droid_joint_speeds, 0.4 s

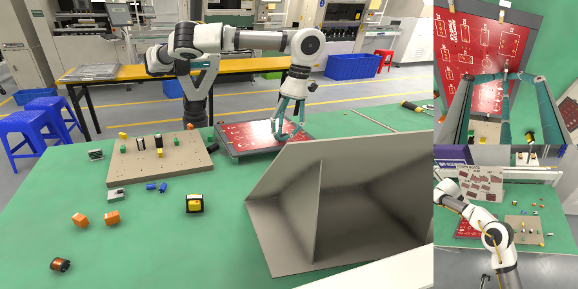R joints 133 -11 -104 56 115 -94 85, 717 142 29, 0 -12 -99, 93 -35 4, 2, tips 0 -10 199, 5 5 198, -6 3 198. Torso joints 114. Base. Camera 1265 -255 398, -81 26 -53, 30 95 0

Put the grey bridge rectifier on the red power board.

[-0.01, 0.01, 0.00, 0.02, -0.01, 0.01, 0.01, 1.00, 0.000, 0.007, -0.002, -0.009, -0.004, -0.002, 0.005, -0.005, -0.004, 0.000, 0.000, 0.000, 0.000]
